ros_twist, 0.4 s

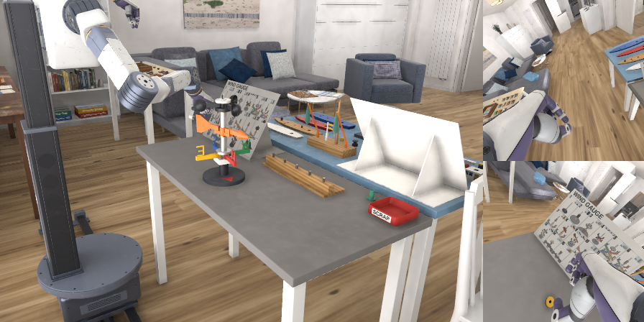R 471 -209 167, -4 9 -99, 91 41 0, 35, tips 15 12 111, 15 81 112, 6 43 74, -10 40 66, -22 39 59. L 418 401 513, 5 -13 -99, -94 -35 0, 0, tips 15 -38 125, 16 -56 126, 6 -44 74, -10 -40 66, -22 -39 59. Base. Camera -224 -1683 598, 49 80 -36, 85 -52 0

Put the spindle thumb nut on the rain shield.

right_twist: {linear: {x: 0.027, y: -0.071, z: -0.153}, angular: {x: -0.18, y: -0.05, z: -0.80}}
right_gripper: {position: 0.036}
right_thumb: {thumb_x: 0.000, thumb_y: 0.000, thumb_z: 0.000}
right_index: {index_x: 0.000, index_y: 0.000, index_z: 0.000}
right_middle: {middle_x: 0.000, middle_y: 0.000, middle_z: 0.000}
right_ring: {ring_x: 0.000, ring_y: 0.000, ring_z: 0.000}
right_little: {little_x: 0.000, little_y: 0.000, little_z: 0.000}
left_twist: {linear: {x: 0.000, y: 0.000, z: 0.000}, angular: {x: 0.00, y: 0.00, z: 0.00}}
left_gripper: {position: 0.000}
left_thumb: {thumb_x: 0.000, thumb_y: 0.000, thumb_z: 0.000}
left_index: {index_x: 0.000, index_y: 0.000, index_z: 0.000}
left_middle: {middle_x: 0.000, middle_y: 0.000, middle_z: 0.000}
left_ring: {ring_x: 0.000, ring_y: 0.000, ring_z: 0.000}
left_little: {little_x: 0.000, little_y: 0.000, little_z: 0.000}
cmd_vel: {linear: {x: 0.000, y: 0.000}, angular: {z: 0.000}}
